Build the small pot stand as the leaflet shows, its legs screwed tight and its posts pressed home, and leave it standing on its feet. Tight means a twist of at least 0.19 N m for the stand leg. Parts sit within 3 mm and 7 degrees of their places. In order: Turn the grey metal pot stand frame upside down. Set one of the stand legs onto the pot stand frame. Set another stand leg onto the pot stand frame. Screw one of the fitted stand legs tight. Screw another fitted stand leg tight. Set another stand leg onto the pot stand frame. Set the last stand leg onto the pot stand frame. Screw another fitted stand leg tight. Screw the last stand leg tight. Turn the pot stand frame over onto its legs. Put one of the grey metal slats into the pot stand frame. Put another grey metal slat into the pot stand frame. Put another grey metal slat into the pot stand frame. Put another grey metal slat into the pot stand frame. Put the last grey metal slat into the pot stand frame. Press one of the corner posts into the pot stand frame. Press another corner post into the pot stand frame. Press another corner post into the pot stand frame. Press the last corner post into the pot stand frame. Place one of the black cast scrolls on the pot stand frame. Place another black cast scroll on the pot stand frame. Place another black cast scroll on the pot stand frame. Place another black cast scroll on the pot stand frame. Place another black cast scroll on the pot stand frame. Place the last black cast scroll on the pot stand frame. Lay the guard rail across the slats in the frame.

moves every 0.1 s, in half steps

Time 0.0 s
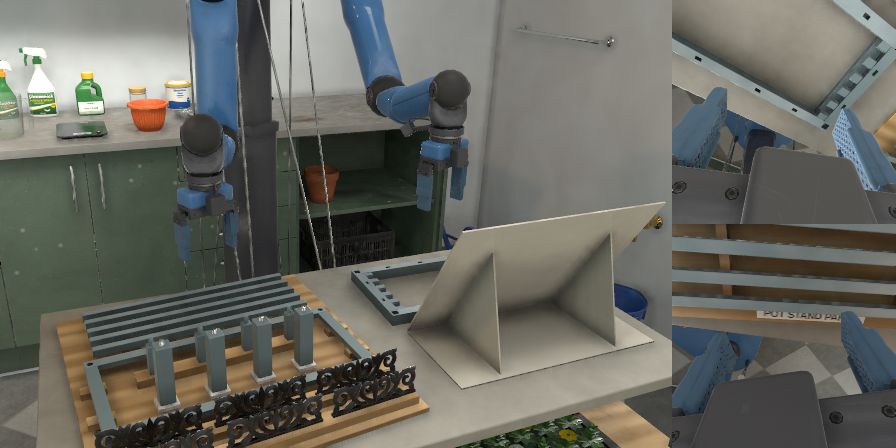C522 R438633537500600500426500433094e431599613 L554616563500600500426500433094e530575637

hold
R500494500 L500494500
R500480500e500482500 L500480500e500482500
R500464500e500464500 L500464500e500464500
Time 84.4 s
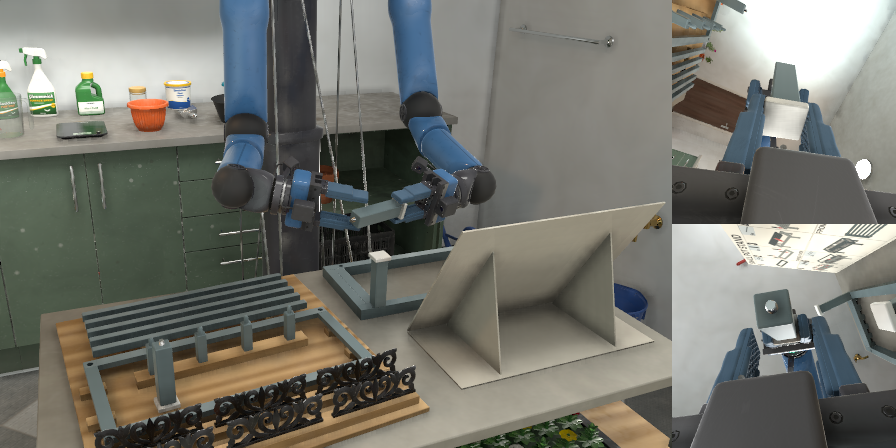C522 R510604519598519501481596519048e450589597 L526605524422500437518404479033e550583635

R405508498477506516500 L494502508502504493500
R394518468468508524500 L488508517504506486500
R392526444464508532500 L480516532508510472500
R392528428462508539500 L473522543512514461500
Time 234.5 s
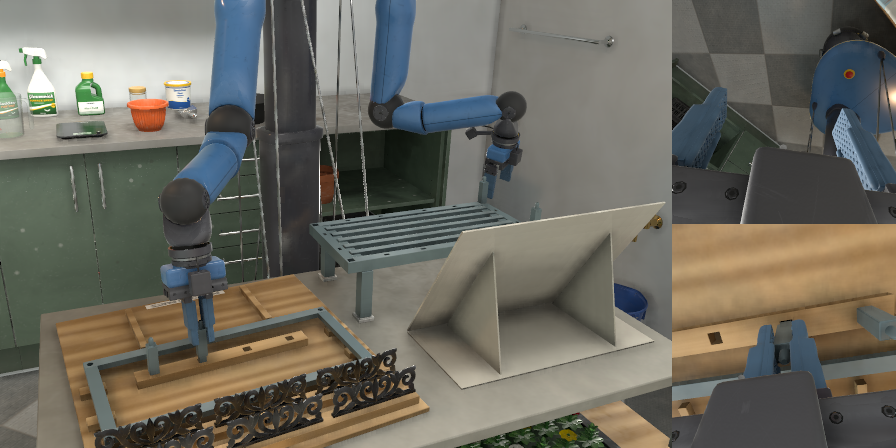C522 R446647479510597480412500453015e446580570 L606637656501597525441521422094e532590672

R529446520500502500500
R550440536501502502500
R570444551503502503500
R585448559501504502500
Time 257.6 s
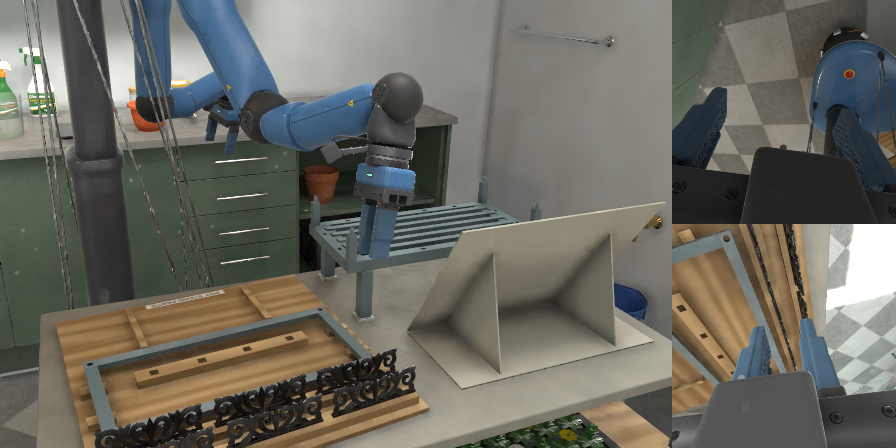C522 R511602467486596474543482411028e468568540 L407637745475597505567521429094e379590675

R408470426505500509500
R403472427505500509500
R403472429505498509500
R404470431503498510500
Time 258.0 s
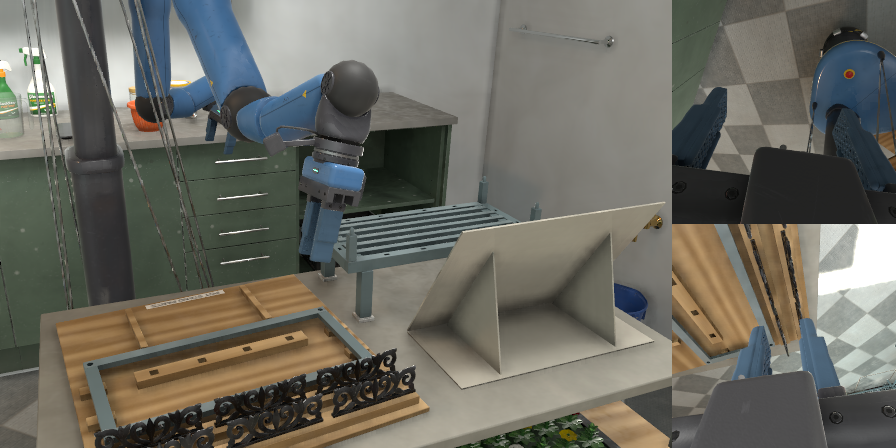C522 R490596451480595477544488411028e461564530 L407637745475597505567521429094e379590675

R406466430503500510500
R408464428505500509500
R406464427504498507500
R406466427502498509500
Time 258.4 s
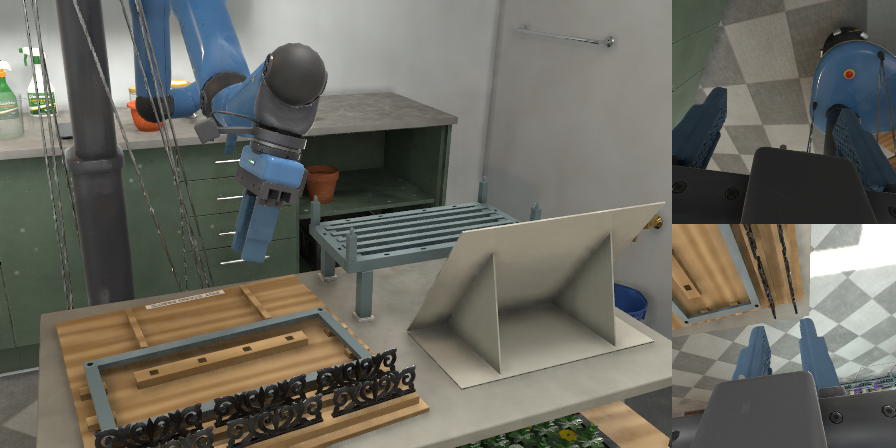C522 R469588435474595480546494411028e455556518 L407637745475597505567521429094e379590675

R409468427503498510500
R414470431505498509500
R421472438504500507500
R439478451501500507500
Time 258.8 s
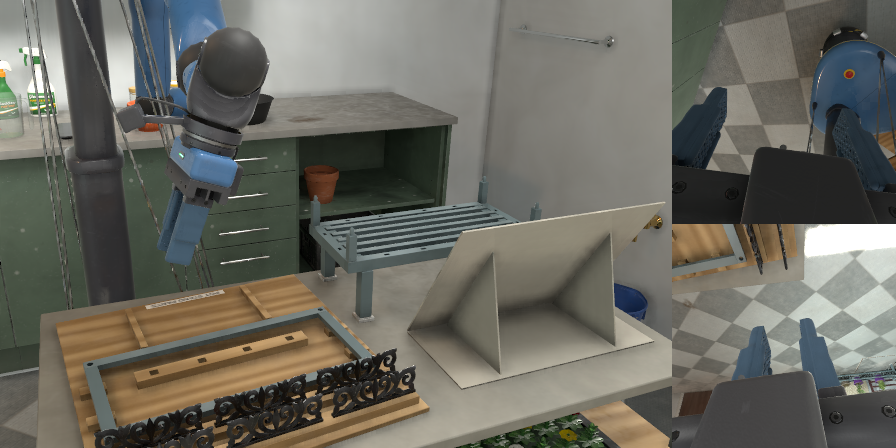C522 R451582420468593483546500411028e449543507 L407637745475597505567521429094e379590675

R461486468
R483492486
hold
hold
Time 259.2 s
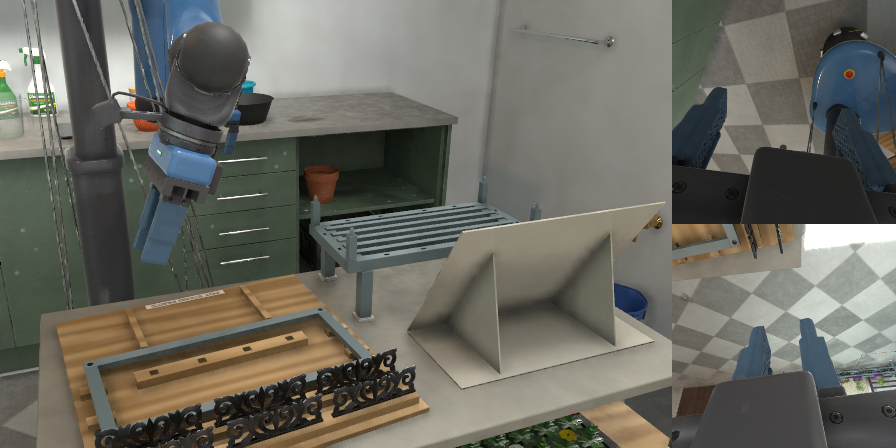C522 R447581417467593483547500412028e447538504 L407637745475597505567521429094e379590675

hold
R500500500
hold
R500502500 L500502500
R500508500e502506499 L500508500e500508500
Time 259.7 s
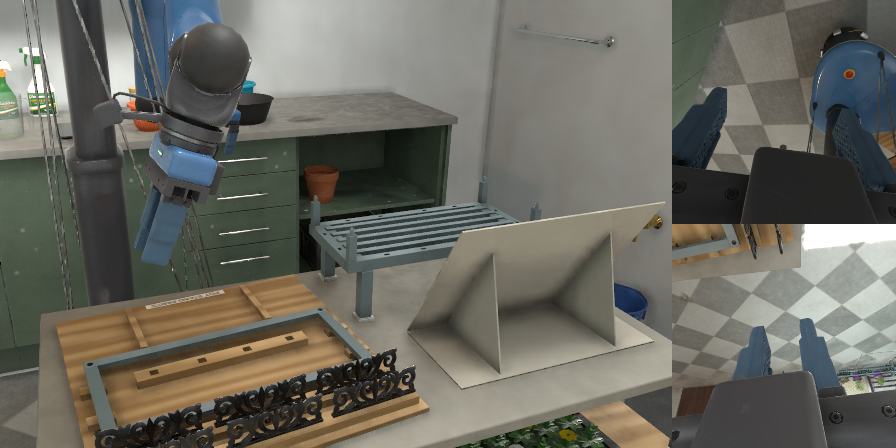C522 R447581417467593483547500412028e447539504 L407637745475597505567521429094e379590675

R500518500e502518499 L500518500e500520500
R500528500e500528500 L500528500e500530500
R500536500e500534500 L500536500e500536500
R500544500e500538500 L500544500e500538500
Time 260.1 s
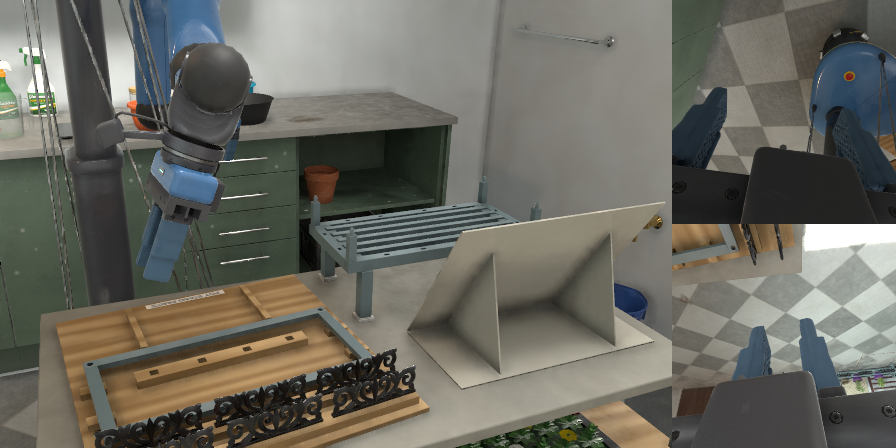C522 R447586417467593483547500412028e447544504 L407642745475597505567521429094e379596675

R500548500e500540500 L500548500e500540500
R498544501e500540500 L500544500e500540500
R498540501e500540500 L500540500e500540500
R500538500e500538500 L500538500e500540500
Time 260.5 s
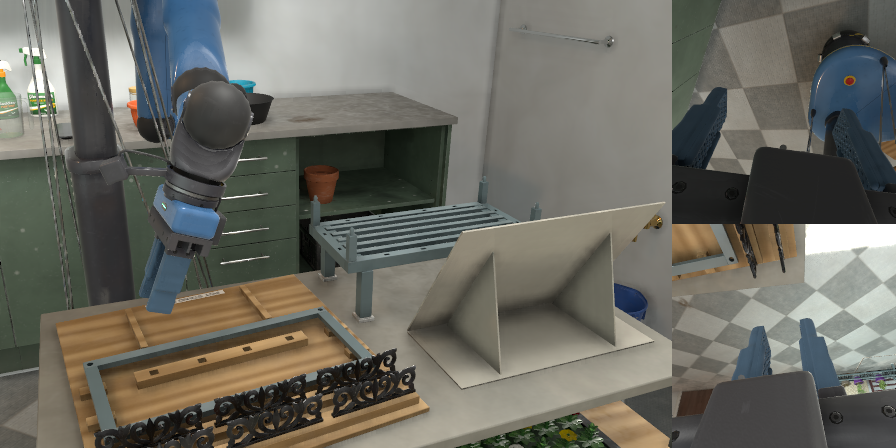C522 R447598417467593483547500412028e446554504 L407653745475597505567521429094e379604675

R501536502e502538499 L500536500e500540500
R500536500e500538500 L500538500e500540500
R500538500e500538500 L498538501e500540500
R500540500e500538500 L498538501e500540500
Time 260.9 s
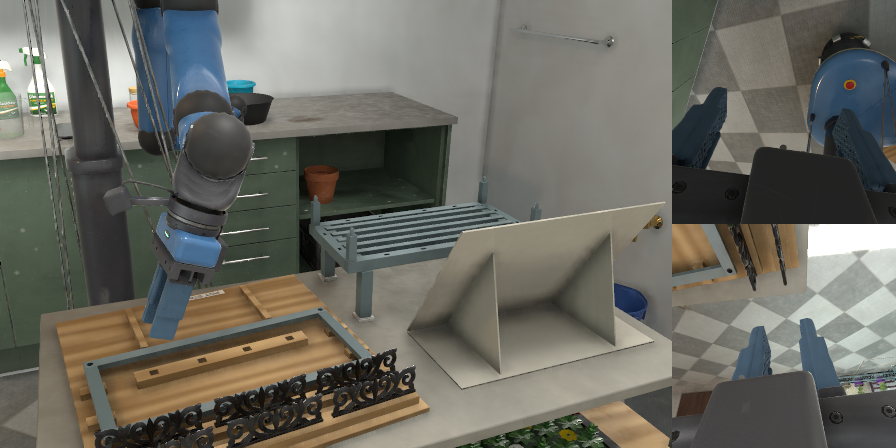C522 R447606417467593483547500412028e446562504 L407662745475597505567521429094e379613675

R500538500e500538500 L500538500e500540500
R500538500e500538500 L500540500e500540500
R500538500e500538500 L500538500e500540500
R500536500e500538500 L500536500e500540500
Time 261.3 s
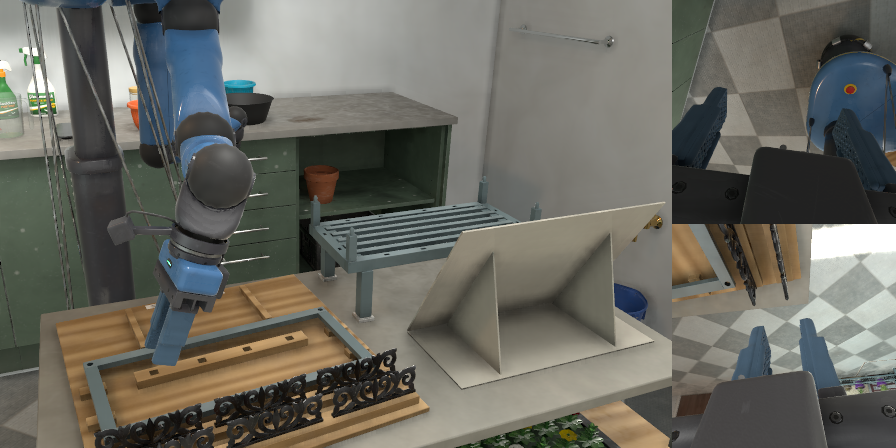C522 R447614417467593483547500412028e447571504 L407670745475597505567521429094e379622675

R500536500e500538500 L500538500e500540500
R498538501e500540500 L500540500e500540500
R498540501e500540500 L500540500e500540500
R500540500e500538500 L500538500e500540500
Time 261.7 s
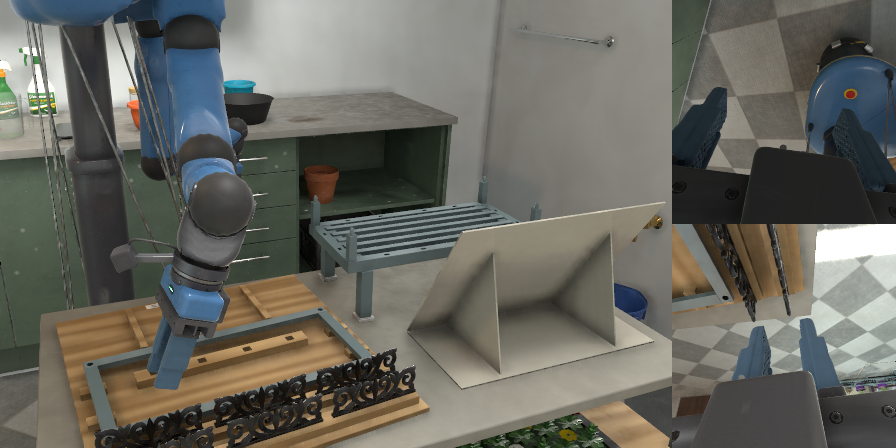C522 R447624417467593483547500412028e446580504 L407680745475597505567521429094e379631675

R500540500e500538500 L500538500e500540500
R500538500e500538500 L500540500e500540500
R500536500e500538500 L500538500e500540500
R500536500e500538500 L500536500e500540500
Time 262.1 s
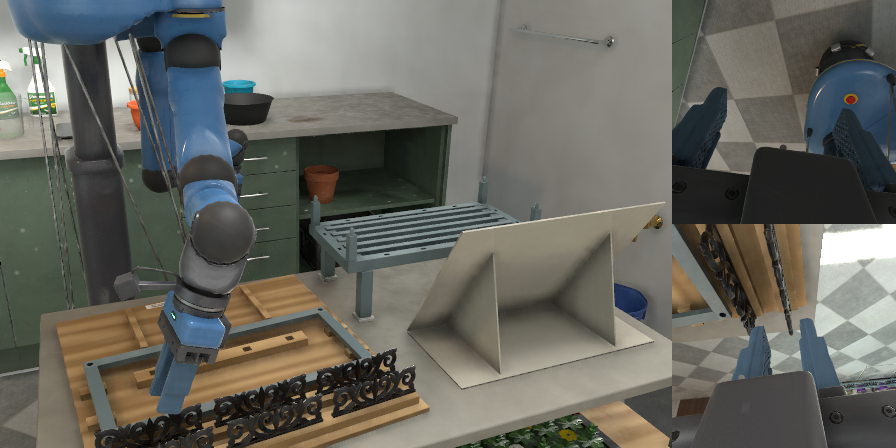C522 R447633417467593483547500412028e447589504 L407689745475597505567521429094e379640675

R500536500e500538500 L500536500e500540500
R500532500e500538500 L500532500e501540502
R500524500e502532499 L500524500e501536502
R500514500e500518500 L500514500e501522502
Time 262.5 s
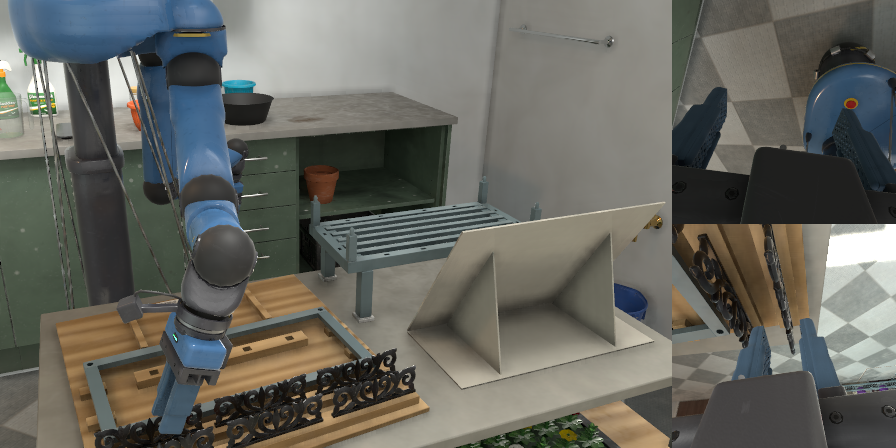C522 R447640417467593483547500412028e447597504 L407695745475597505567521429094e379648675

hold
R498500501
hold
hold
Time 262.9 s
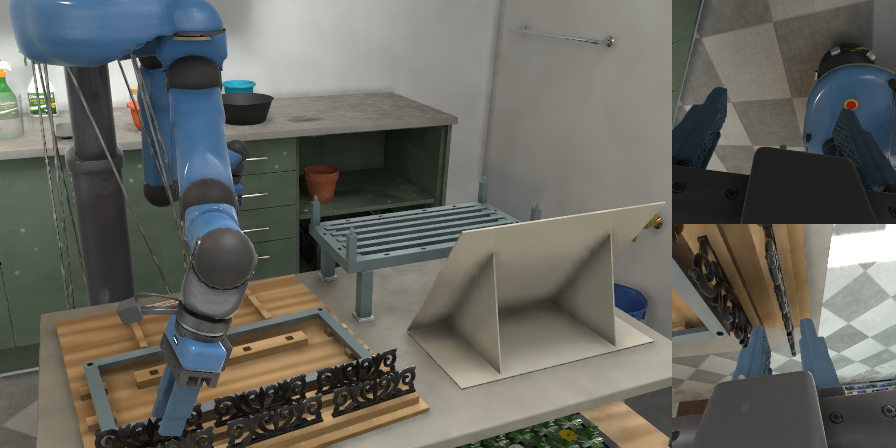C522 R447640417467593483547500412028e447598504 L407696745475597505567521429094e379649675

hold
R499510498
R495520497
R489532493
